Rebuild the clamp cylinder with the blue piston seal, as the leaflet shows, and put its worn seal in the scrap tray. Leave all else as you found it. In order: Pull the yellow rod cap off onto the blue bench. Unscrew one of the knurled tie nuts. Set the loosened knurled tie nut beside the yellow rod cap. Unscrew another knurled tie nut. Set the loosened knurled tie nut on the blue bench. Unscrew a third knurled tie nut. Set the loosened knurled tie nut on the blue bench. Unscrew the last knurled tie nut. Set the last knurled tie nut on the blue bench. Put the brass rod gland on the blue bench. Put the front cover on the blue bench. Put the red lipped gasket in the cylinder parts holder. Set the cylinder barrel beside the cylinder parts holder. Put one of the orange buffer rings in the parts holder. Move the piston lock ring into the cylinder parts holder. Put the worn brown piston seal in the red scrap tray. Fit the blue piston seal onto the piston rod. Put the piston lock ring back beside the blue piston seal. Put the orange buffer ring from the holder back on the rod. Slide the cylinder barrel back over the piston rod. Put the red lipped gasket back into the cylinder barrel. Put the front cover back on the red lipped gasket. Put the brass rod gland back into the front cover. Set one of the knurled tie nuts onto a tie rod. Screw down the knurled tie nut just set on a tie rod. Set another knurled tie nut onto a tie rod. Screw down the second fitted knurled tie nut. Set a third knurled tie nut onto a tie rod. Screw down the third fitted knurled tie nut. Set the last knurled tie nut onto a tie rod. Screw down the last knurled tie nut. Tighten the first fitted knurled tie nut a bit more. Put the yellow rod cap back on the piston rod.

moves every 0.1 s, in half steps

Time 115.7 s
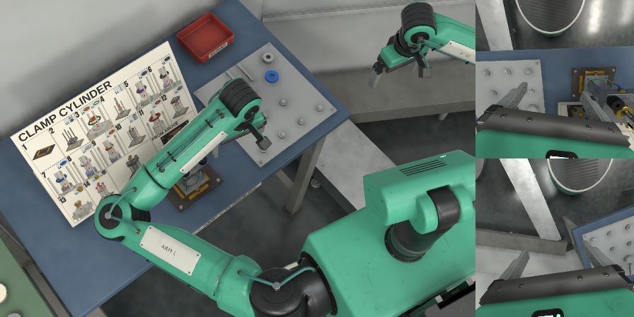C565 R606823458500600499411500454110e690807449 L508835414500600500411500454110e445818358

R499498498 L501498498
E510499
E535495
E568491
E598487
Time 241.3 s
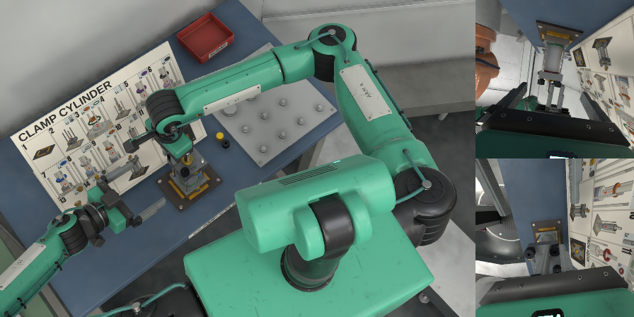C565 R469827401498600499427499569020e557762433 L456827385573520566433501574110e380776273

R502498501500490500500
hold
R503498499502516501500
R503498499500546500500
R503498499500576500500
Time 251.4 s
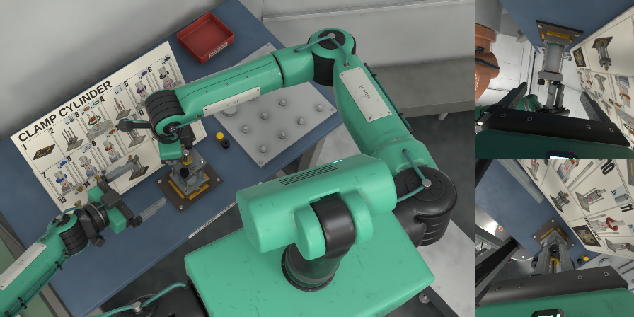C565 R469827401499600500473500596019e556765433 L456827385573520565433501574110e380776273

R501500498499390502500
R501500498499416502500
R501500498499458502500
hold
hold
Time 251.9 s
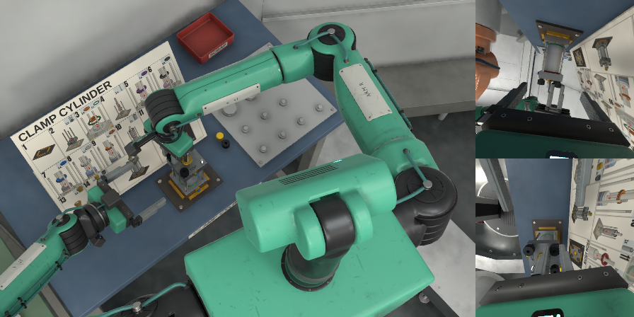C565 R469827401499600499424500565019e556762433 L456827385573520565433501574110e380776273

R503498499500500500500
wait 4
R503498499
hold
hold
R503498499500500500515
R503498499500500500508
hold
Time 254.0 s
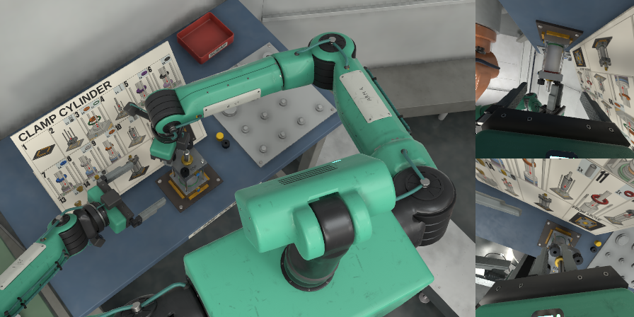C565 R469827402499600500538500592027e557769432 L456827385573520565433501574110e380776273

R503498499500612500500
R503498499500608500500
R503498499500580500500
R504500499500538500500
R503498499
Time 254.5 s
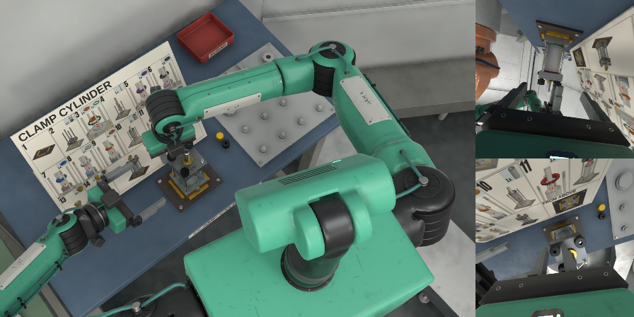C565 R469827402499600501588500548027e558774430 L456827385573520565433501574110e380776273

R503498499500500500486
hold
hold
hold
hold
R503498499500480500492
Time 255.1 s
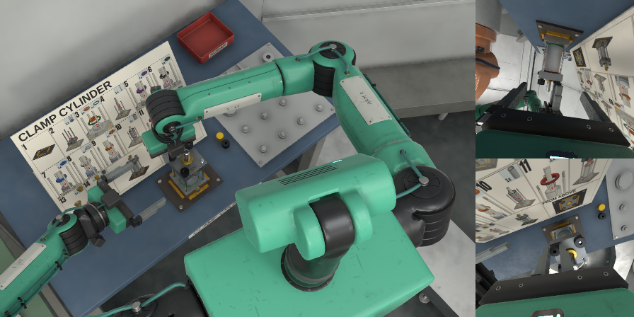C565 R469827402499600501587500549019e558774430 L456827385573520565433501574110e380776273

R502498501500450500500
R502498501502420501500
R503498499502400501500
R503498499502390501500
R503498499502386501500
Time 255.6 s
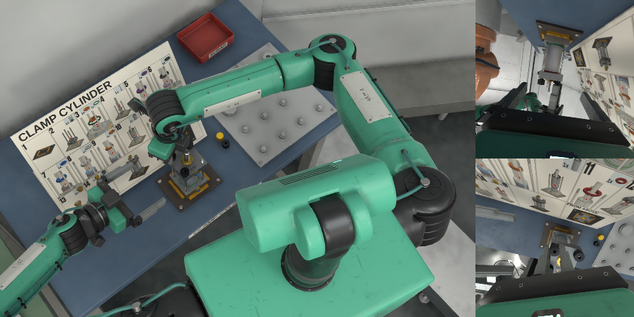C565 R469827402499600500533500594019e557769432 L456827385573520565433501574110e380776273

R503498499502384501500
R503498499502386501500
R503498499500388500500
R503498499502392501514
R501498498502420501508
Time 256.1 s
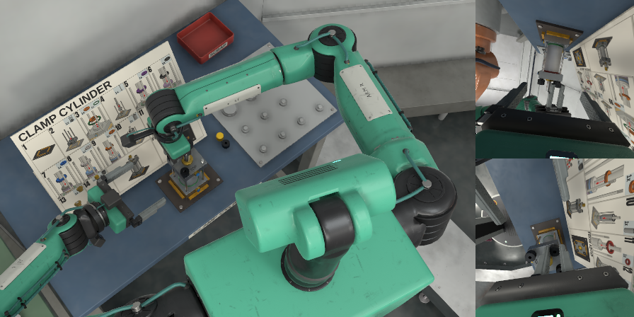C565 R469827401498600500436499577028e557763433 L456827385573520565433501574110e380776273

R503498499500464500500
R503498499500510500500
R504498501500548500500
R502498501500580500500
R502498501498602499500
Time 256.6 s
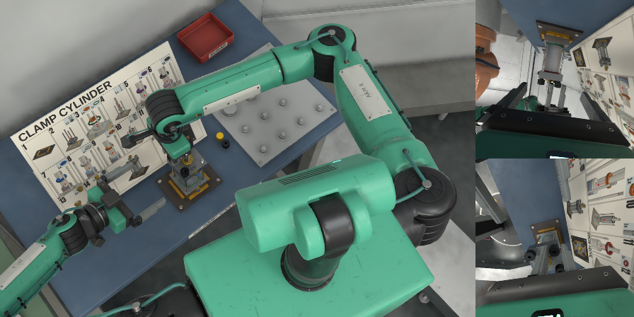C565 R469827402499600500449499586027e557763433 L456827385573520565433501574110e380776273

R503498499498612499500
R504500499500614500500
R503500497500614500500
R505498497500614500500
R503498499500612500500
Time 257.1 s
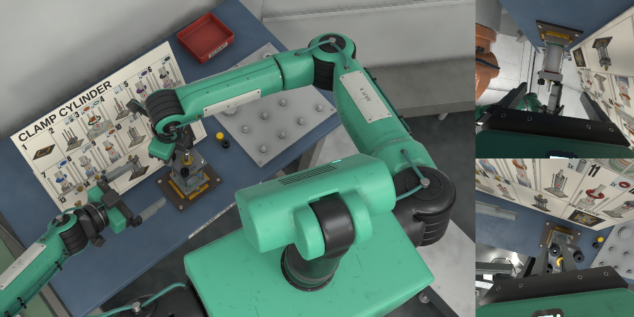C565 R469827402499600500548500588027e557770432 L456827385573520565433501574110e380776273

R504500499500608500500
R502500501500580500500
R503500499500538500500
R503498499
R503498499500500500486
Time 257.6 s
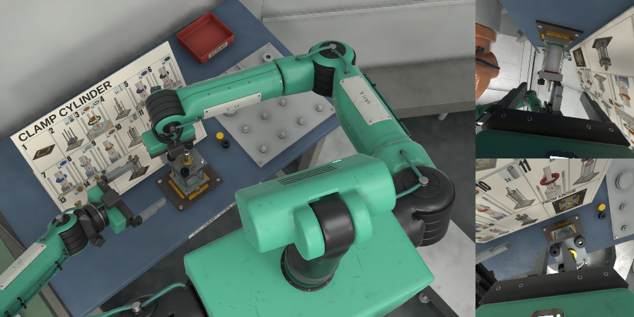C565 R469827402499600500588500548027e558774430 L456827385573520565433501574110e380776273

hold
hold
hold
R503498499502498501492
R503498499502480501500
R503498499500450500500
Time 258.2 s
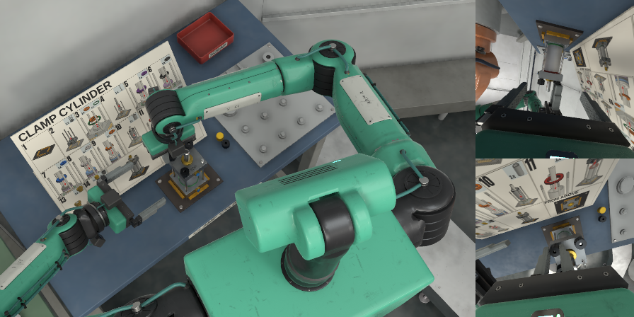C565 R469827402499600501582500557020e558773431 L456827385573520565433501574110e380776273

R503498499500422500500
R503498499500400500500
R503498499502390501500
R503498499502386501500
R503498499502386501500
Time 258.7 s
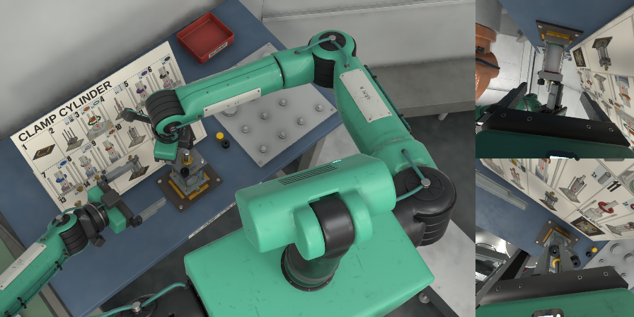C565 R469827402499600500502500600020e557767432 L456827385573520565433501574110e380776273

R503498499500384500500
R503498499500388500500
R503498499502392501500
R503498499502420501500
R503498499500462500500
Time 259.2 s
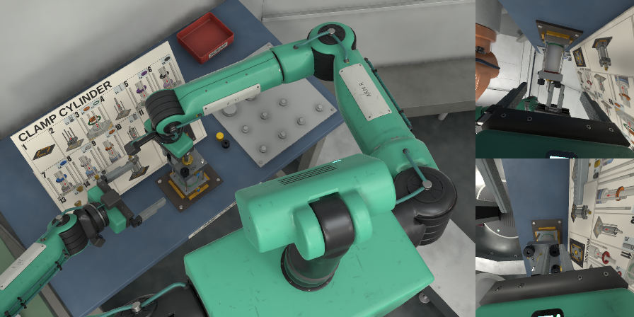C565 R469827401499600500425499566020e556762433 L456827385573520565433501574110e380776273

hold
hold
R503498499500500500514
R503498499500500500507
hold
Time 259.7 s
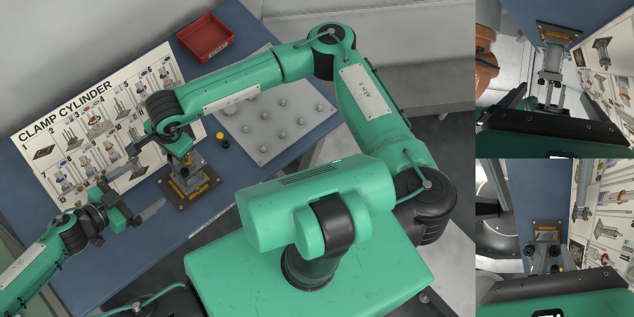C565 R469827401499600500424499565027e556762433 L456827385573520565433501574110e380776273

R503496499499520502500
R503496499499550502500
R503498499500580500500
R503500499500600500500
R503498499500612500500
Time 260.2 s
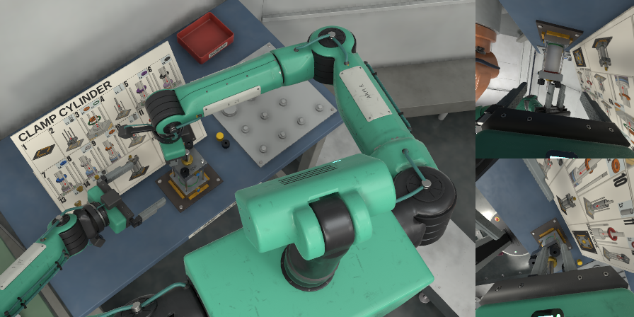C565 R469827401498600500476499597027e557765433 L456827385573520565433501574110e380776273

R504498499498614499500
R503498499498614499500
R503498499500616500500
R503498499500614500500
R503498499500608500500
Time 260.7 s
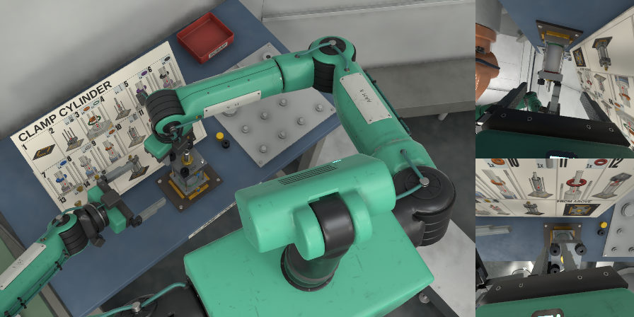C565 R469827401499600500572500569027e558771431 L456827385573520565433501574110e380776273

R502498501500578500500
R503500499500536500500
hold
R503498499500500500487
hold
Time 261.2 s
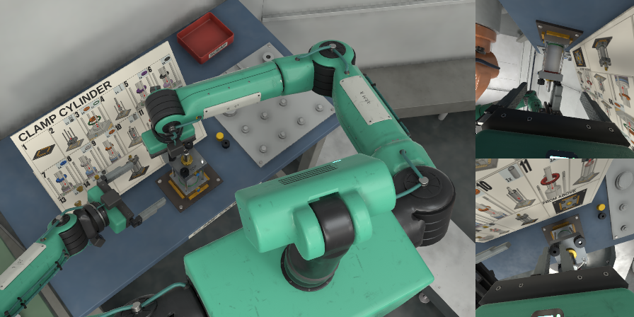C565 R469827402500600500587500549020e558773431 L456827385573520565433501574110e380776273

hold
hold
R503498499502500501492
R503498499502480501500
R503498499500450500500
R503498499500422500500
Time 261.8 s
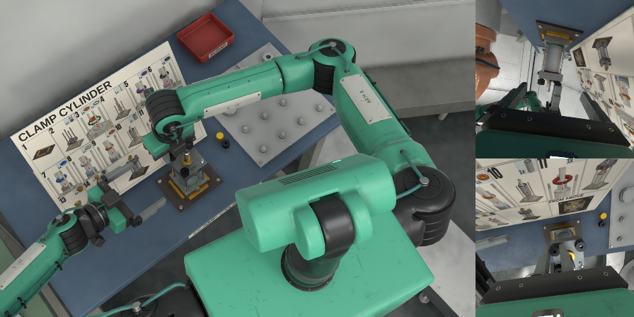C565 R469827402499600501573500568020e558772431 L456827385573520565433501574110e380776273

R503498497502400501500
R503498497502388501500
R503498499500386500500
R503500499500386500500
R503500499500386500500
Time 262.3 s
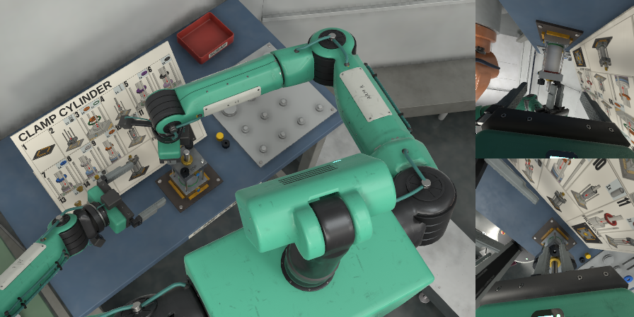C565 R469827401499600500481500598020e557766433 L456827385573520565433501574110e380776273

R503500499500388500500
R503500499502392501515
R503500499502420501507
R503500499500462500500
hold
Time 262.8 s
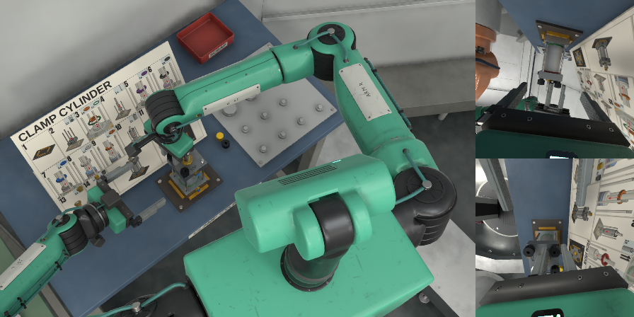C565 R469827401499600500424499565027e556762433 L456827385573520565433501574110e380776273

hold
R503498499500520500500
R503498499500550500500
R502498501499580502500
R502498501499602502500
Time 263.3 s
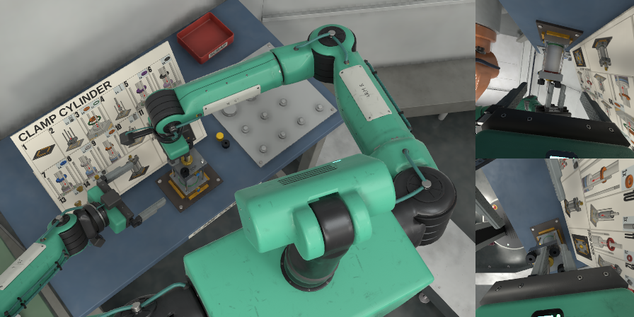C565 R469827401498600500458499591027e557763433 L456827385573520565433501574110e380776273

R503498499500612500500
R503498499500614500500
R503498499500614500500
R504498501500614500500
R503498499498610499500
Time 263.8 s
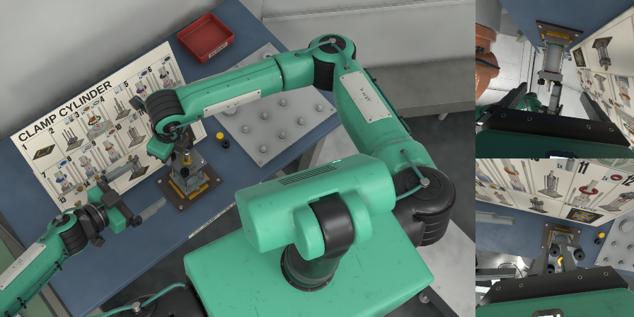C565 R469827402499600501557500582027e557769432 L456827385573520565433501574110e380776273

R503500499498608499500
R503498499500580500500
R504500499502538501500
R503498499
R503498499500500500487
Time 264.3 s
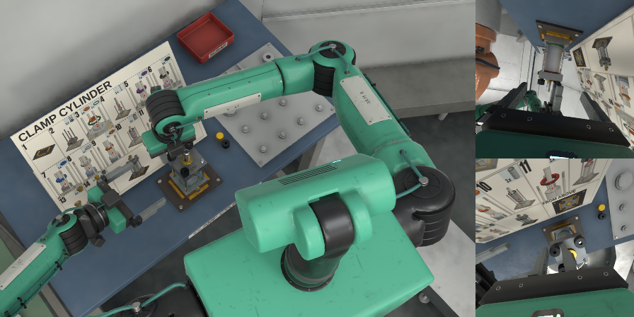C565 R469827402499600501587500548027e558773431 L456827385573520565433501574110e380776273

hold
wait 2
R503498499500500500492
R503498499500480500500
R503498499500450500500
R503498499500420500500
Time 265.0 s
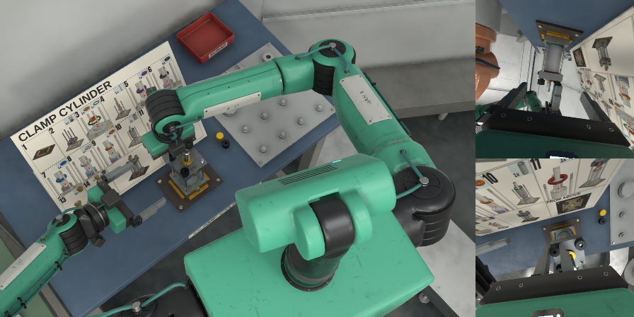C565 R469827402499600501578500563020e558772431 L456827385573520565433501574110e380776273

R503498499502400501500
R503498499502390501500
R503498499500386500500
R503498499500384500500
R503498499502384501500
